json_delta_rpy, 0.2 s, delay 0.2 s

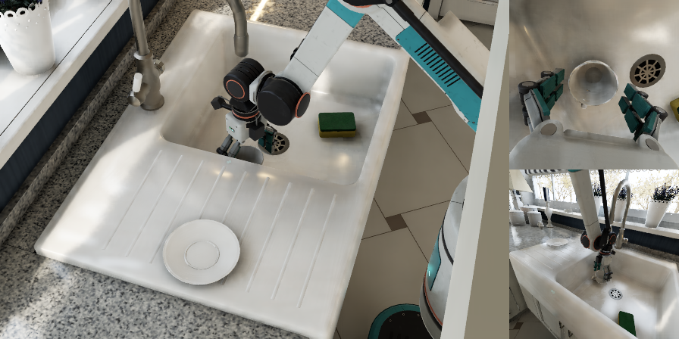R 617 -156 755, 0 0 -100, -50 -86 0, 109. Camera 240 847 1948, 22 -62 -76, -95 -33 -1

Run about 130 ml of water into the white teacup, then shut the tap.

{"arm": {"position": {"x": -32.5, "y": -1.3, "z": 9.6}, "rotation": {"roll": 0.0, "pitch": -0.3, "yaw": -0.5}}}
